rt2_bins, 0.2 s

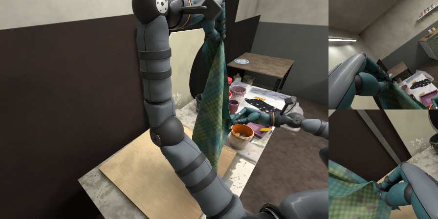R 483 26 342, -21 94 -28, 98 21 0, 0, tips 15 40 125, 24 47 125, 5 48 125, -10 43 56, -22 42 51. L 400 186 714, 42 -52 -74, -49 56 -67, 0, tips 15 -40 125, 25 -47 125, 8 -50 126, -10 -43 56, -22 -42 51. Camera -48 347 803, 81 -2 -58, -5 -100 -3

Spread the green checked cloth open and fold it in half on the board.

0 131 126 142 121 126 141 255 128 128 128 128 128 128 128 128 128 128 128 128 128 128 128 124 144 122 130 130 139 255 128 128 128 128 128 128 128 128 128 128 128 128 128 128 128
